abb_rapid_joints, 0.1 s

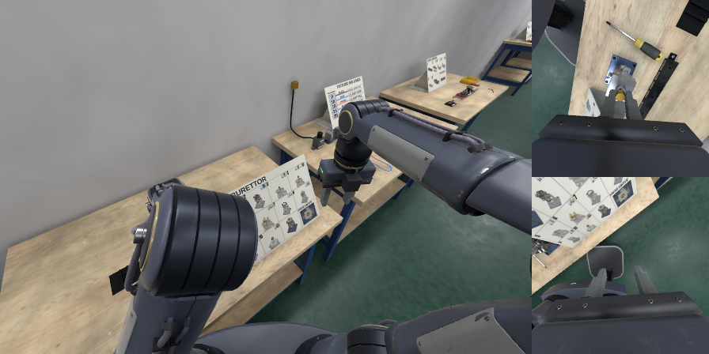R joints -72 11 -64 97 -10 82 7, 384 -205 367, 0 0 -100, 6 -100 0, 50. L joints -67 50 -85 118 37 56 104, 378 197 194, 0 0 -100, 66 75 0, 17. Torso joints 593. Base. Camera 55 -6 771, 72 -4 -69, -6 -100 0
T_ROB_R: MoveAbsJ [-72.3,10.7,-64.1,96.8,-10.4,81.8,6.8], vmax, fine, tool0;
T_ROB_R: g_MoveTo 50.2;
T_ROB_L: MoveAbsJ [-67.1,50.0,-85.2,117.9,37.2,56.3,104.2], vmax, fine, tool0;
T_ROB_L: g_MoveTo 16.7;
Set_torso [592.8];
Set_base [0.0,0.0,0.0];

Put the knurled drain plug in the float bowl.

T_ROB_L: MoveAbsJ [-66.8,50.0,-84.9,118.2,37.4,55.8,104.0], vmax, fine, tool0;
T_ROB_L: g_MoveTo 12.2;
